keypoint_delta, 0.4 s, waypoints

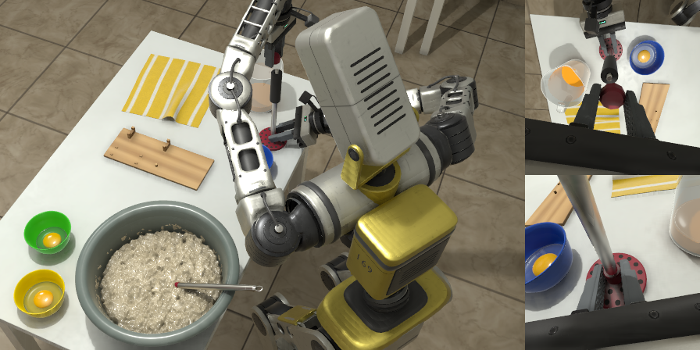R 72 1378 1168, -86 50 9, 10 0 100, 21. L 59 1091 1166, 0 100 0, -53 0 -85, 31. Base. Camera 1403, 2 80 60, 100 -3 0

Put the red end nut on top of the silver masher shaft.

R500500500502500520498500479 L509517502511501506490501494 B500500500
